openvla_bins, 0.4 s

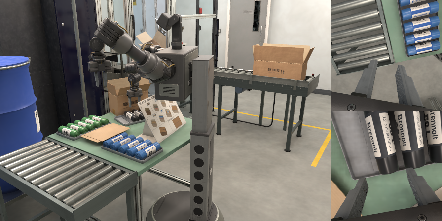R -238 -45 2247, -4 91 41, 84 -19 51, 62. L -342 -141 1561, 2 95 32, 89 -16 42, 30. Base. Camera 826, -2 -95 -32

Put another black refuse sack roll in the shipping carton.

135 157 126 128 128 128 144 128 128 128 128 128 128 70 128 128 128
